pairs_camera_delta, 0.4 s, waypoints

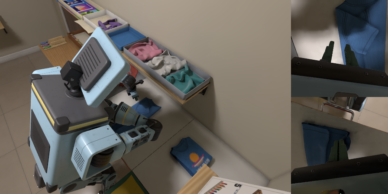R -245 194 1151, -4 65 76, -94 -29 20, 2. L -76 4 1295, 16 52 84, 35 77 -54, 30. Base. Camera 1831, 3 -66 -75

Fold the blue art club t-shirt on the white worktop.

R: position x=-21 y=-18 z=+6 rotation rx=-0.2 ry=+3.9 rz=+4.2 grip=+1 | L: position x=+0 y=+0 z=+0 | base forward=+0 left=+0 turn_left=+0.0
